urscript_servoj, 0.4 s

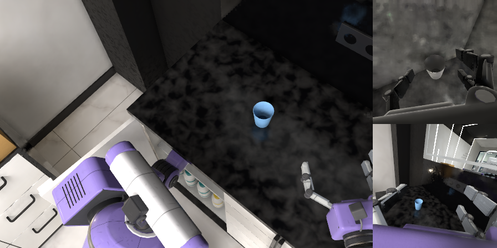R joints 63 74 47 115 -74 75 3, 529 -274 1248, 68 73 -7, 73 -68 -2, 128. L joints 68 10 23 67 -151 47 -31, 859 151 589, 78 -31 -55, -29 -95 13, 108. Torso joints 240. Camera 134 -310 2070, 27 38 -88, 67 -73 -11
servoj([1.1046, 1.2938, 0.8212, 2.0093, -1.2869, 1.3105, 0.0585]) # right
rq_move(0) # right
servoj([1.1892, 0.1759, 0.3953, 1.1713, -2.6428, 0.8276, -0.5351]) # left
rq_move(40) # left
set_torso([0.240])

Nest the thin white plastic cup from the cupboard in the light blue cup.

servoj([1.2349, 0.1896, 0.3876, 1.0732, -2.6311, 0.7708, -0.5581]) # left
rq_move(80) # left
